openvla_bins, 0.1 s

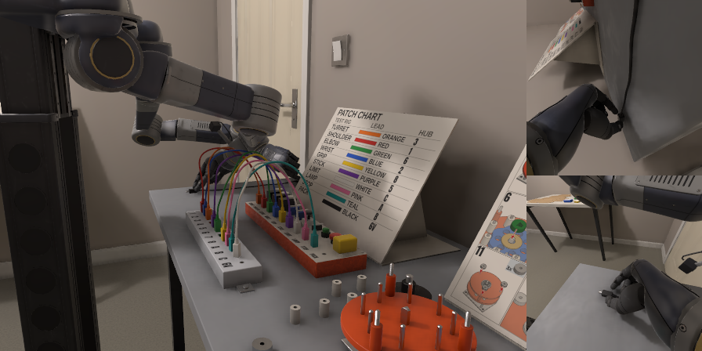R -198 31 1197, -58 81 -4, -35 -21 91, 6, tips 15 32 125, 15 63 125, 7 43 74, -10 40 66, -21 39 59. L 109 6 1311, 77 50 40, -34 -21 92, 6, tips 15 -32 124, 15 -62 125, 7 -43 74, -10 -40 66, -21 -39 60. Base. Camera 316, 0 -98 -22

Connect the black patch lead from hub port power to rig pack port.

128 130 128 128 128 128 0 128 130 128 128 126 128 128 128 128 128 128 128 128 128 128 128 129 128 128 128 128 0 128 127 128 128 130 128 128 128 128 128 128 128 128 128 128 128 128 128
